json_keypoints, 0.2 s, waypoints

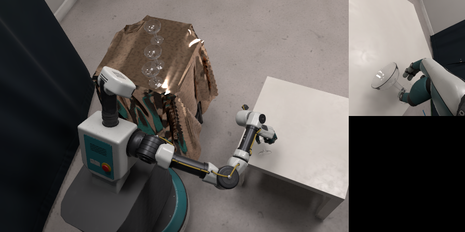R 491 -562 521, -27 -8 -96, 50 -86 -7, 35, tips 15 22 124, 23 72 125, 6 72 125, -10 40 66, -22 39 59. Camera -234 -697 2112, 38 34 -86, 43 -89 -16
{"arm": {"points": [523.3, -553.0, 635.9, 477.1, -538.5, 522.6, 504.6, -586.4, 518.8], "thumb": [15.4, 21.6, 124.4], "index": [23.5, 71.8, 125.4], "middle": [6.0, 72.3, 125.5], "ring": [-9.9, 40.5, 65.8], "little": [-21.5, 38.9, 59.4]}}

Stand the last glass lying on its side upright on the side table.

{"arm": {"points": [520.8, -552.2, 615.2, 476.5, -541.6, 501.7, 500.2, -581.9, 498.4], "thumb": [15.4, 25.7, 123.9], "index": [23.5, 69.1, 125.4], "middle": [6.0, 69.5, 124.9], "ring": [-9.9, 40.5, 65.6], "little": [-21.4, 39.2, 59.2]}}
